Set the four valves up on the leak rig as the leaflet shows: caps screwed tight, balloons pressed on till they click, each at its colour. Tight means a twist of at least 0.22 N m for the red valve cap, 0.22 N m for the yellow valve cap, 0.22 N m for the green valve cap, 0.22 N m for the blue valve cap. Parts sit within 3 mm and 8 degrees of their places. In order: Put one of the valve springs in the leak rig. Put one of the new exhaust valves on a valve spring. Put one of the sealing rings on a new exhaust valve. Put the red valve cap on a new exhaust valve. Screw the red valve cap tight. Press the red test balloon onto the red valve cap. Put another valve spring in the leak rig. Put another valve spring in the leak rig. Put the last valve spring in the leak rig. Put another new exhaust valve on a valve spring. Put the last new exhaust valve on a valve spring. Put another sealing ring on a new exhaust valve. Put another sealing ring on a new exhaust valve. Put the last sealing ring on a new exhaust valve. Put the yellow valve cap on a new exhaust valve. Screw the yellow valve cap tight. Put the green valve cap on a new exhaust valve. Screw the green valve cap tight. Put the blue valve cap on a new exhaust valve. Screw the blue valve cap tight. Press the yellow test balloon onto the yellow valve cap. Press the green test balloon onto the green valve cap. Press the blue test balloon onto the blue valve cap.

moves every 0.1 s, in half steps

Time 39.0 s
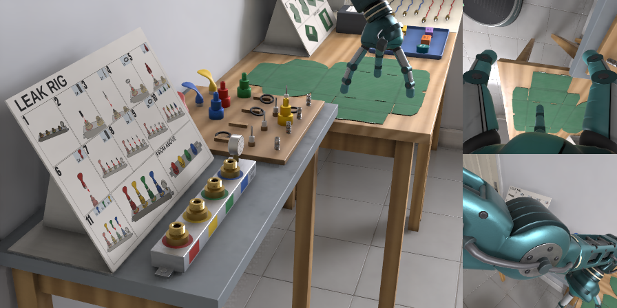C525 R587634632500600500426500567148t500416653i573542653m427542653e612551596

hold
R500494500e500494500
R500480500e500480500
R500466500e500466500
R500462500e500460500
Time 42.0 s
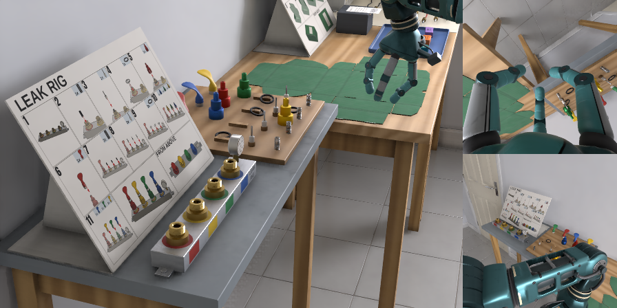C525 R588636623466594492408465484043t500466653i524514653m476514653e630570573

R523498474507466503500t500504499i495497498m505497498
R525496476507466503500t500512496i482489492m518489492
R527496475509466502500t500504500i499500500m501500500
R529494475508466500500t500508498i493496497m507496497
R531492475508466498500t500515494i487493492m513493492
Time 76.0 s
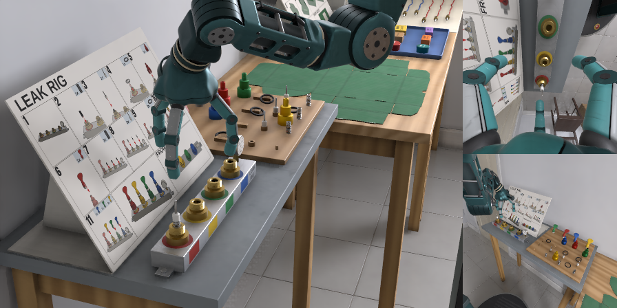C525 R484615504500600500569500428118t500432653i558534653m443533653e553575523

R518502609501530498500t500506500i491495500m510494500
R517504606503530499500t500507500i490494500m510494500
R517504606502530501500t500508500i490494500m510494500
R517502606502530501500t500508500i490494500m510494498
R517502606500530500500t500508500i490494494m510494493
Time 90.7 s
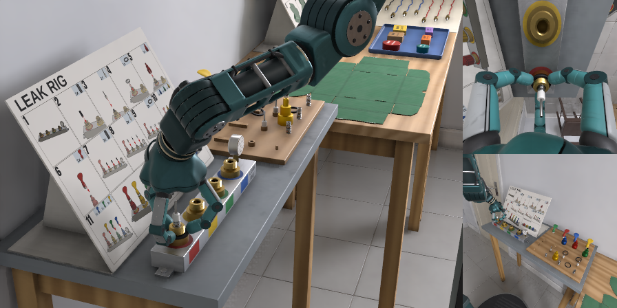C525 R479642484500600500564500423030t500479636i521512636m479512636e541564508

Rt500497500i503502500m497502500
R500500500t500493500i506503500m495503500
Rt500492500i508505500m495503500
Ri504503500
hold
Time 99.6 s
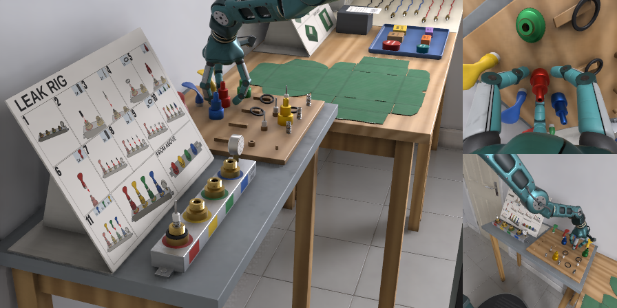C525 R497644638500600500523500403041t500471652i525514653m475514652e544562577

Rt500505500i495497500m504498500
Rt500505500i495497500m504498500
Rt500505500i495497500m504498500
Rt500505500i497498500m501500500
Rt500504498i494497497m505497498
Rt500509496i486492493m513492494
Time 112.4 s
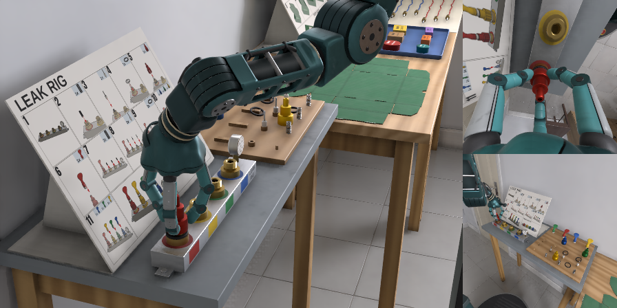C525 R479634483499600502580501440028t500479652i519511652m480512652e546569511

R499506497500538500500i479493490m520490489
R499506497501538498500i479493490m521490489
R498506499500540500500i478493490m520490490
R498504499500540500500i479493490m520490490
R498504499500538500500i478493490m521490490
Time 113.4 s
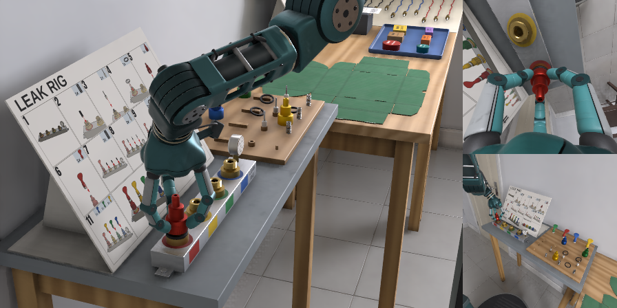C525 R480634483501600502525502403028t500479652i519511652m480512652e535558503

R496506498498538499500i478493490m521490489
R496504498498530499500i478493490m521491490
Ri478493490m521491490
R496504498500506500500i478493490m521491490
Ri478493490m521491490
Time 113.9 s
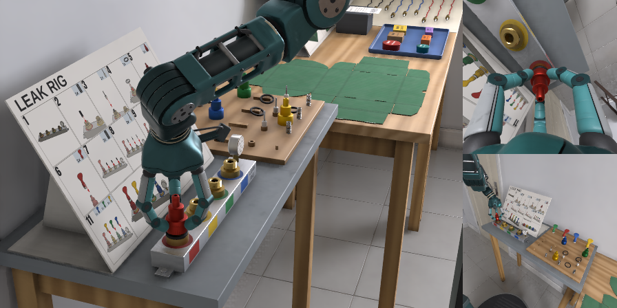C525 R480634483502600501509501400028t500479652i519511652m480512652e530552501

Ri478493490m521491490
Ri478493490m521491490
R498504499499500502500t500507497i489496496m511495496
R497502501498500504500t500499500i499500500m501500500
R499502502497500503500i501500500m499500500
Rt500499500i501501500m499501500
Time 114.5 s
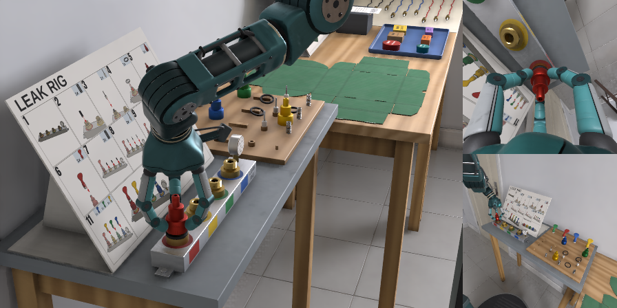C525 R480634483501600501509500400030t500478652i520512653m479512652e531555502

R499502502499480502500t500498500i501501500m499501500
R498502499500442500500t500497500i502501500m498501500
R500502500500412500500t500494500i505503499m496502500
R502500501500402500500i505503499
R501500503499402502500
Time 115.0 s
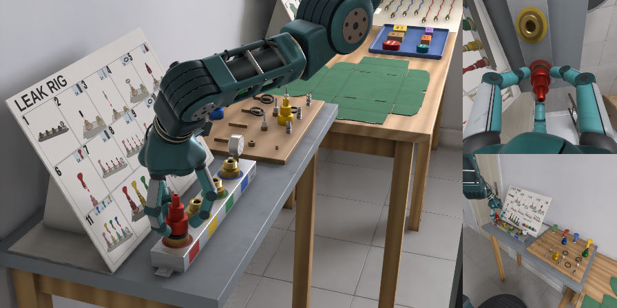C525 R479635483501600500557499418041t500472652i525515652m475514652e541564508

R500500500499402502500i501501500
R499500502499402502500
R501500503500400500500
R501500503500400500500
R500500500499402502500
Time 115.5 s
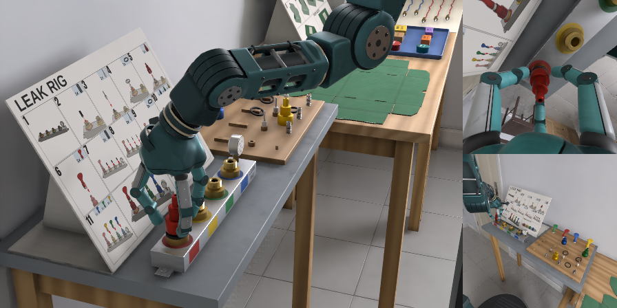C525 R480634483501600500600499491043t500471652i527515652m474515652e551573518

R500500500499424502500
R500500500499460502500
hold
hold
hold
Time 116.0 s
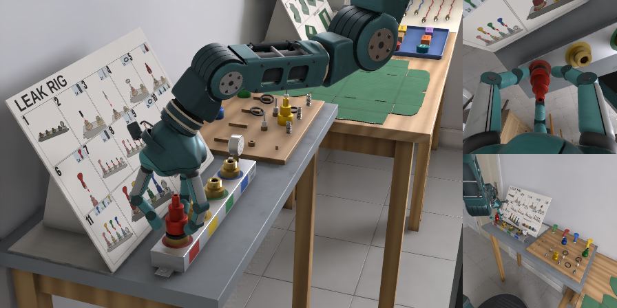C525 R479634483500600500597500526043t500471652i527515652m474515652e553574521

Rt500504500i496498500m504498500
hold
Rm504498500
Rt500504500i496498500m504498500
Ri496498500m504498500
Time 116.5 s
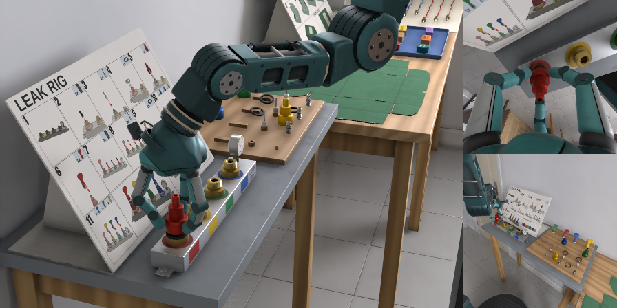C525 R480634483500600500597500525035t500474652i523513652m478513652e553575521

Rt500504500m504498500
Rt500499500i500500501m501499500
Rt500505498i493496497m508495496
Rt500512495i485491492m516491492
Rt500514494i483490490m518490490
Ri484491491
Ri484491492m517490491
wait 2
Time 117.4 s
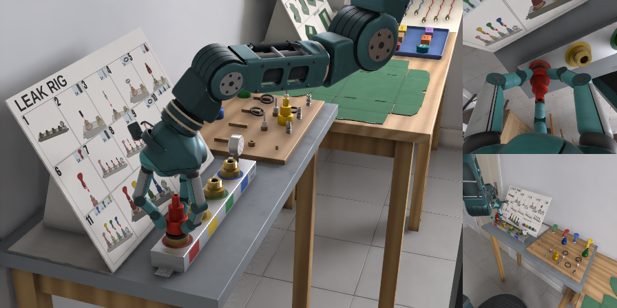C525 R480634483500600500597500525029t500477652i520511651m480511652e553575521

R500500500500514500500
R500502500500528500500
R500502500500536500500
R500502500500538500500
R500502500500538500500
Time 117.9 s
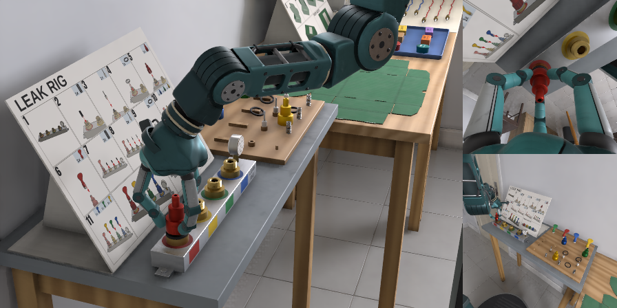C525 R480635483500600500600500499029t500477652i520511651m480511652e553574520

R500502500501538498500
R500502500501538498500t500515493i482489490m519488489
R498502499500538500500
R500502500500538500500
R500500500500538500500m519488490
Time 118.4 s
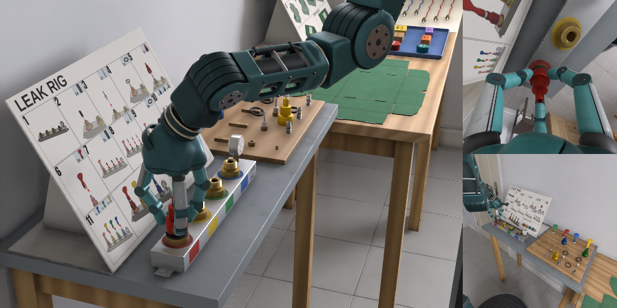C525 R480635483500600499594500466028t500478651i519511651m481511652e550572516

R498502499501538498500
R498502499501538498500
R498500499500538500500
R498502499500538500500
R498502499500536500500
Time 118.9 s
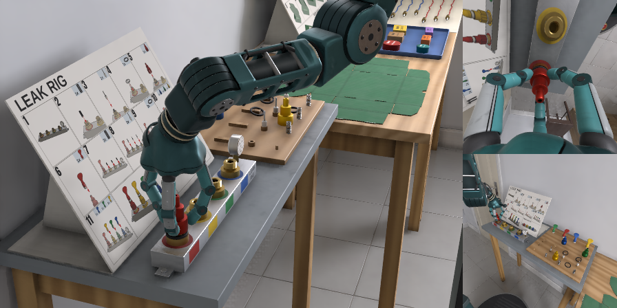C525 R480635483500600500578500437028t500478651i520511651m481511652e546569512

R497502501501536498500
R497502501501538498500
R497502501500538500500
R497502501500538500500
R497502501500538500500
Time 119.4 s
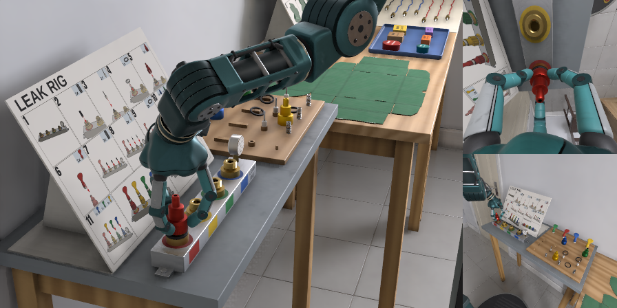C525 R480635483500600500556500417028t500478651i520511651m481511652e541564508

R497502501501538498500
R497502501501538498500
R497502501500538500500
R497502501500538500500
R497500501500538500500
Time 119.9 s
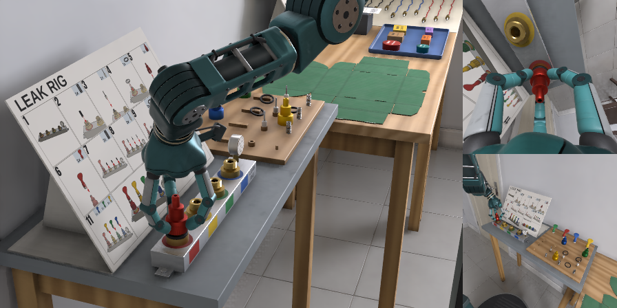C525 R480635483500600500525500403028t500478651i520511651m481511652e535558504

R497500501498536499500
R497502501498522499500
hold
hold
R499500502500500500500t500511496i486491494m514491493
R499498502t500504499i495497498m505497498
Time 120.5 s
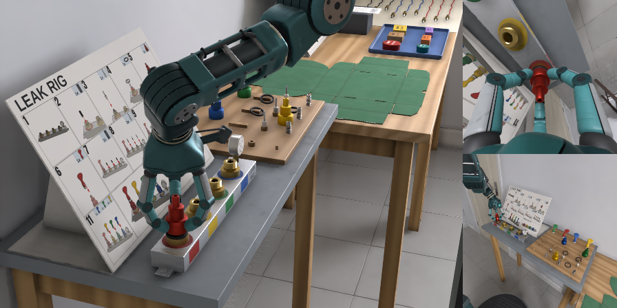C525 R480635483500600500509500400028t500478651i520511651m481511652e531555502

Rt500499500i501500500m499500500
R499500502498494499500t500499500
R499500502498462499500t500498500i501501500m499501500
R500500500500424500500t500498500i501501500m498501500
R502500501500404500500t500496499i502501499m497502499
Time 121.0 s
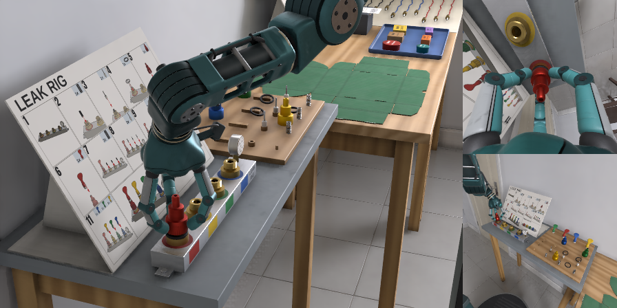C525 R479634483500600500534500406034t500475652i523513652m478512652e537560505

R502500501500402500500t500498499i502501499
R501500503500402500500t500498500i502501500m497502500
R499502502499402502500t500498501i502501501
R499502502499400502500
R502500501500400500500
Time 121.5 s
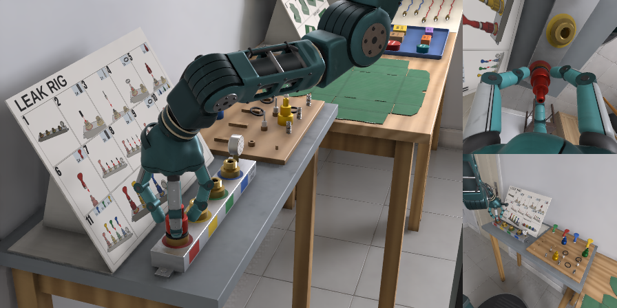C525 R479635484500600500590500457041t500472652i525514652m475514652e549571515

R502500501500402500500
R499500502499408502500t500499500i501500500
R499500502499440502500
R500500500
hold
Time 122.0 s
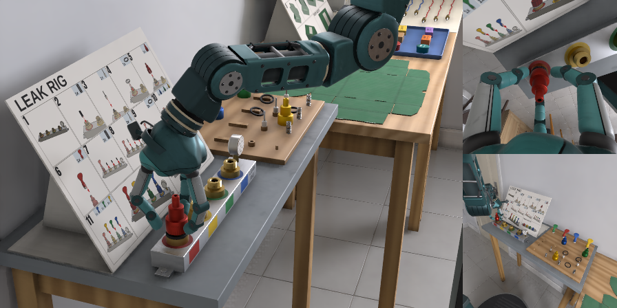C525 R480634484500600500597500526042t500470652i526515652m475514652e553574521

hold
R500500500500500500500
hold
R502500501t500502500i498499500m501499500
Rt500504500i496498500m503498500
Rt500504500
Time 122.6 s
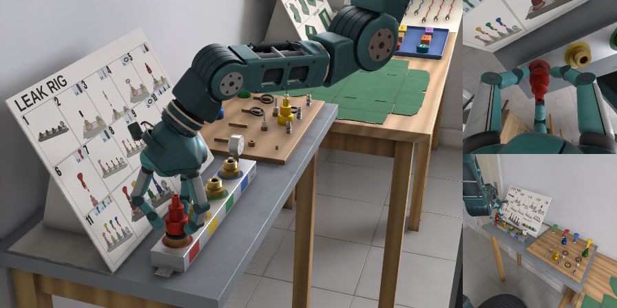C525 R480634483500600500597500526041t500471652i525515652m475514652e554575521

Rt500504500i496498500m503498500
Rt500504500i496498500m503498500
Rt500502500i496498500m503498500
Rt500499500i496498500m504498500
Rt500507497i491495496m509495496
R500500500t500516493i481489489m518489490
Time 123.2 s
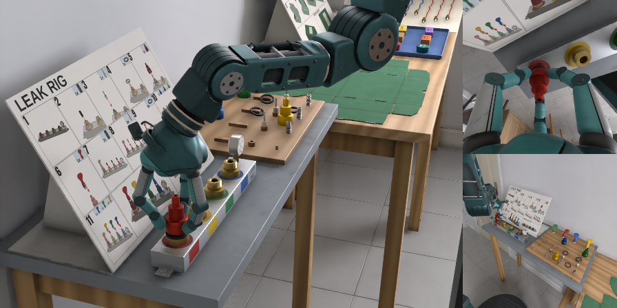C525 R480634483500600500597500526032t500475652i520512653m479512653e554575521

Rt500523489i474485483m525485484
hold
Rt500521490i476486485
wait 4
R498496499
hold
hold
R498498499500514500500
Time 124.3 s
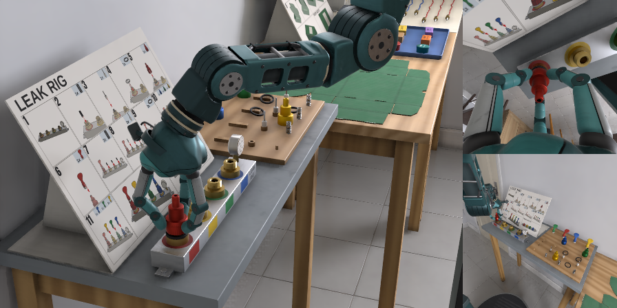C525 R480635483500600500597500526029t500477652i519511652m480511651e554575521

R498502499500530500500
R498502499500538500500
R498500499500538500500
R498500499500538500500
R498500499500538500500
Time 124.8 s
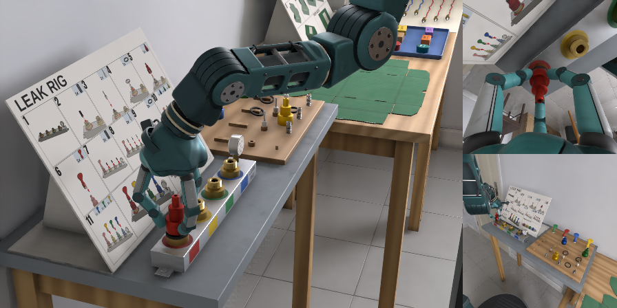C525 R480635483500600500600500497028t500477651i519511652m480511651e552573519

R498500499500540500500
R498500499500540500500
R498502499500538500500
R498502499500538500500
R498500499500538500500
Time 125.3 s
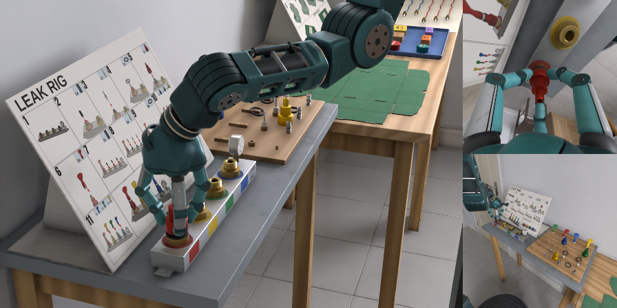C525 R480635483500600500593500464028t500477651i519511652m480511651e550571515

R498502499500538500500
R498502499503538499500
R498500499501540498500i476485485m524485485
R498500499500540500500i476485485m524485485
R498502499500538500500i476485485m523485485
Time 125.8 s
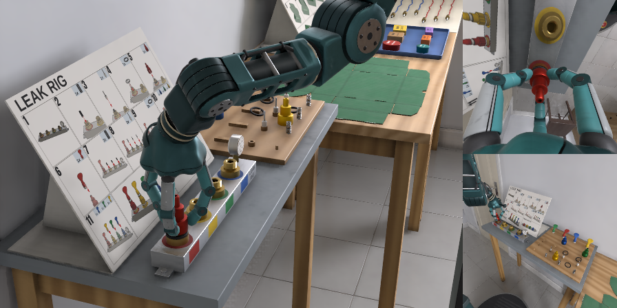C525 R480635483500600500576500435028t500477651i519511652m481511651e545568511

R498502499500538500500i476485485m524485485
R497502501500538500500i476485485m523485485
R496500500500538500500i476485485m523485486
R496500500501538498500i476485485m523485486
R496502500500538500500i476485485m523485486
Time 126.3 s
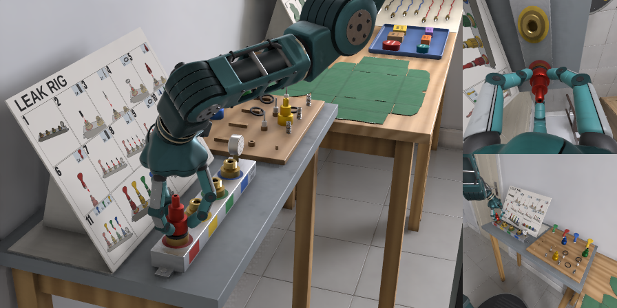C525 R480635483500600500550500414028t500477651i519511652m481511651e540563507

R496502500500540500500i476485485m523485486
R497502501500540500500t500519491i476485485m523485486
R497502501500538500500i476485485m523485486
R497502501500538500500i476485485m523485486
R497502501500536500500i476485485m523485486
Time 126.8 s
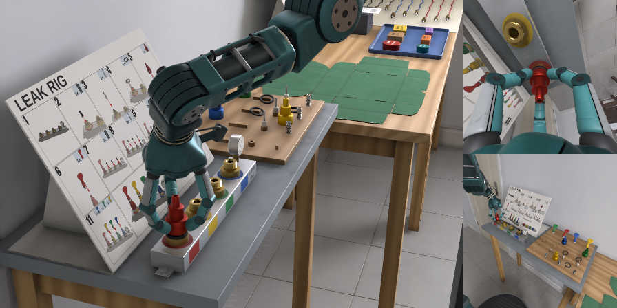C525 R480635483500600500519500402028t500477651i519511652m481511651e534557503

R497502501500524500500i476485485m523485486
Ri476485485m523485486
Ri476485485m523485486
Ri476485485m523485486
R497500501t500515494i481488490m518488490
R497498501t500505498i493496497m506496497
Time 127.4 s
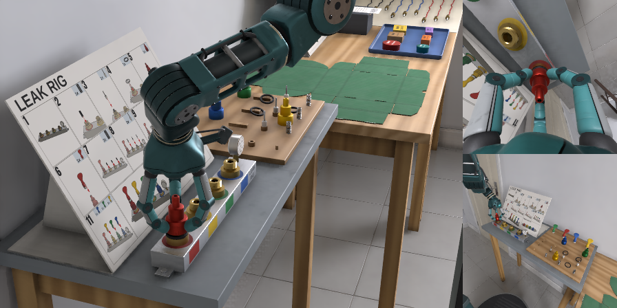C525 R480635483500600500509500400028t500477652i519511652m481511651e531555502

R499496502t500499500i501500500m499500500
Rt500499500
R499498502500494500500t500498500i501501500m499501500
R499500502501462498500t500498500m498501500
R502500501501426498500t500497500i501501499m497502500
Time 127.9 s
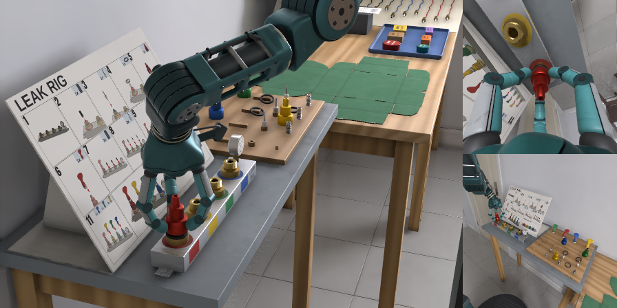C525 R479634483500600500519500402034t500474652i522513653m479512652e533557503

R502500501500406500500t500498500i501501499
R501500503500402500500
R501500503500402500500
R501500503500400500500i502501500
R502502501499402502500t500499500m499501500
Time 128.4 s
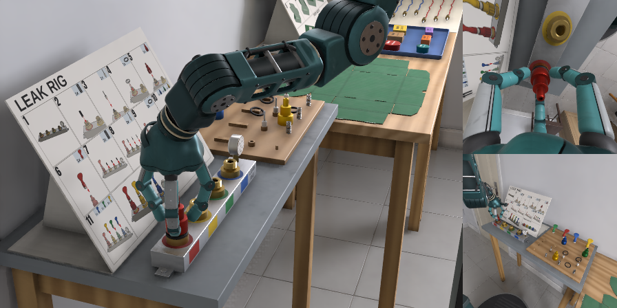C525 R479634483501600500586500450038t500472652i524514652m476514652e547570513

R502502501499402502500t500498501i502501501m498501501
R502500501500402500500
R499500502500408500500
R497500501497440501500
hold
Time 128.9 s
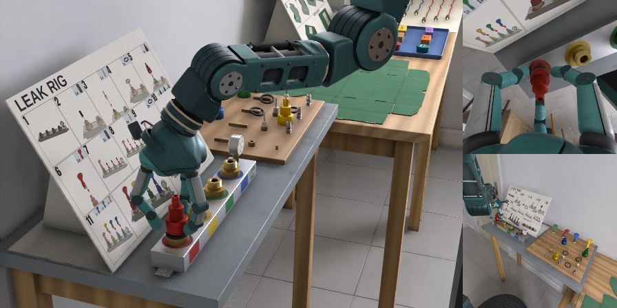C525 R479634483500600500597500525043t500470653i526515653m474515653e553574521

R500500500500496500500
hold
hold
hold
hold
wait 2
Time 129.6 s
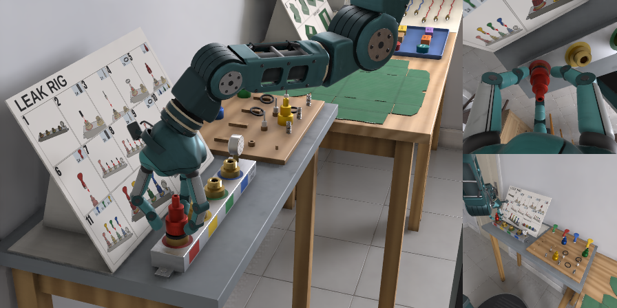C525 R479634483500600500597500526043t500470653i526515653m474515653e553574521

R500502500
hold
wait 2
Rt500506500i495497500m505497500
hold
Rt500506500i495497500
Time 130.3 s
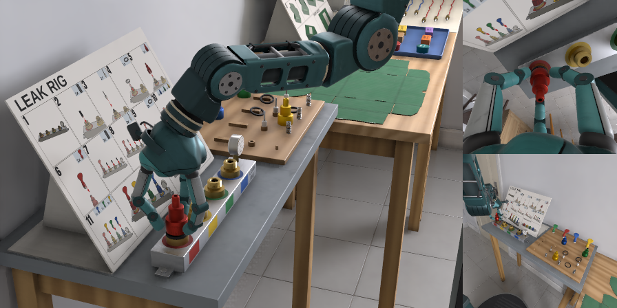C525 R479635483500600500597500526038t500473653i524514653m476514653e553574521

Rt500506500i495497500m505497500
Rt500501500i495497500m501500500
Rt500506497i493496497m507496497
R502500501t500514493i484491491m517490491
Rt500520490i477487485m524486486
Rt500516493i482489490m519489490
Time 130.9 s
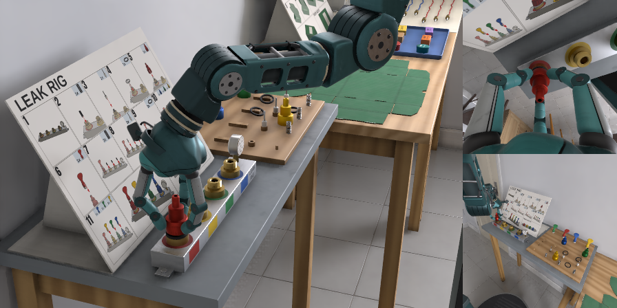C525 R479635483500600500597500526028t500477652i519511652m480512652e553575521

Rm519489490
hold
hold
R500500500500514500500t500517492i481489489m520488489
R500502500500530500500
R500502500500538500500m520488489
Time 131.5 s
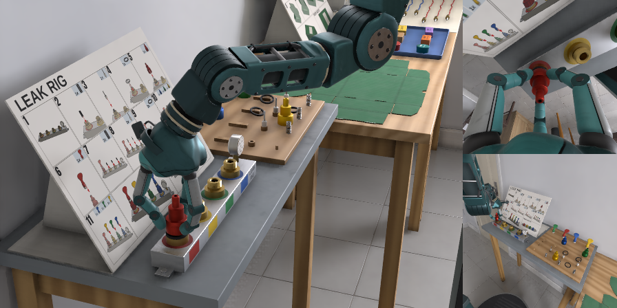C525 R479635483500600500599500512028t500478652i519511652m480512652e553574521

R500502500500538500500t500516493m520488489
R500502500500538500500t500517492i480489489m521487488
R500500500500538500500t500518492i479488488m523486487
R500500500502538501500t500520491i476486486m525485485
R499500497502536501500t500521490i475486485m526484484
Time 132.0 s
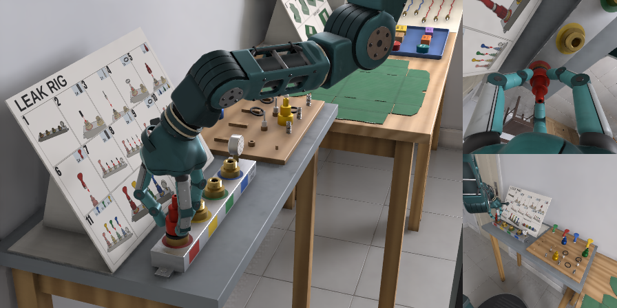C525 R480635483500600500598500479028t500478652i519511652m480511652e551573518

R499500497500536500500m526484484
R498500499500538500500m526484484
R498500499500538500500
R498500499500538500500
R498502499500538500500
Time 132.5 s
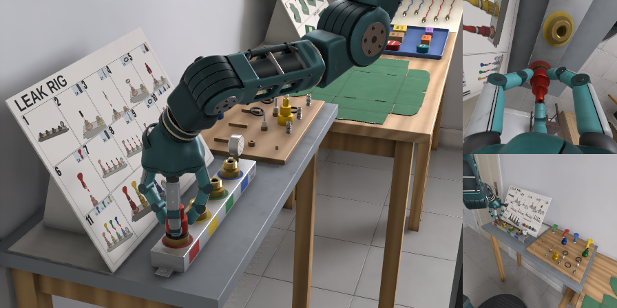C525 R480635483500600500586500448028t500478652i519511652m480511652e548570514

R498502499500538500500
R498500499500538500500
R498500499500538500500
R498502499501538498500
R498502499501538498500
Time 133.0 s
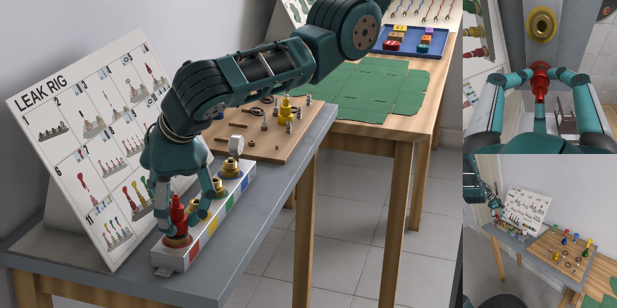C525 R480635483500600500566500425028t500478652i519511652m480511652e543566509

R496500498500538500500
R496500498500538500500
R496502500500538500500
R496502500500538500500
R496500500500536500500
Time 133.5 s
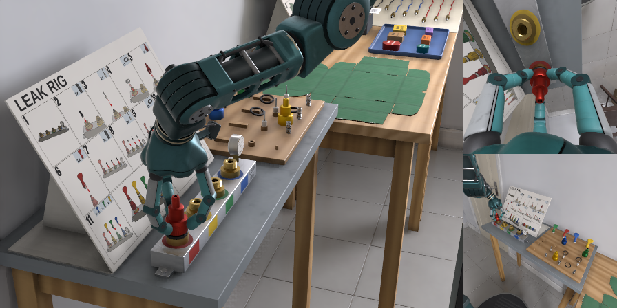C525 R480635483500600500535500406028t500478652i519511652m480511652e537561505

R496502500500538500500
R496502500500538500500
R496500500500536500500
R495500502500522500500
hold
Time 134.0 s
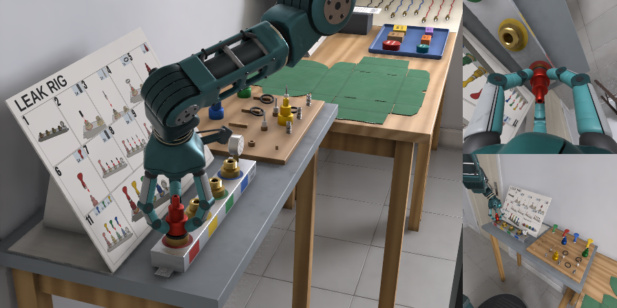C525 R480635483500600500509500400028t500478652i519511652m480511652e531555502

R495500502498502499500
hold
hold
R496500500
R496498500
R496496500
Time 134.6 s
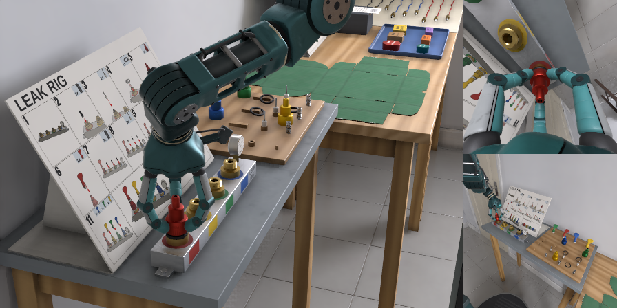C525 R480635483500600500508500400028t500478652i519511652m480511652e531555502

R496494500
R496492500
Ri474486484m526484484
R496492500i474486484m526484484
Ri474486484m526484484
Ri474487484m526484483
Ri474487484m526484483
Rt500516493i480490489m520487489
R495496502t500505498i493496497m507495497
R497498503t500499500i501500500m499500500
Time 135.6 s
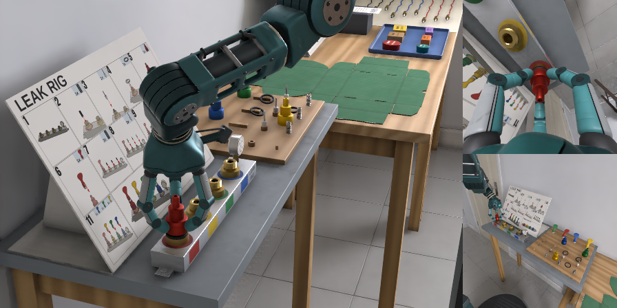C525 R480635483500600500508500400028t500478652i519511652m480512652e532555502

R497500503t500499500
R497500501500494500500t500498500i501501500m499501500
R497500501500460500500t500498500i501501500m499501500
R500500500500424500500t500495500i504502500m495503500
R504502502500406500500t500495500i504502499m496502500
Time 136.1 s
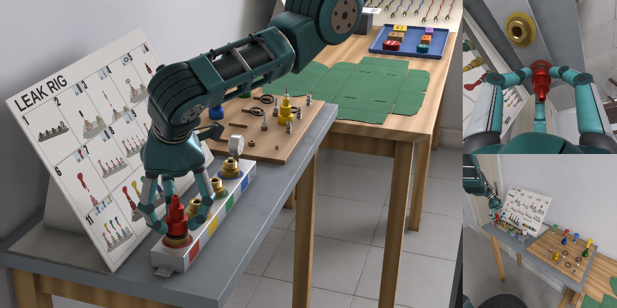C525 R479635484500600500526500403035t500475652i523513653m478513653e537560505

R502500501500402500500i504502499
R502500501500400500500t500498500i502501500
R499500502500400500500
R499502502499402502500i499500500
R499502502499402502500
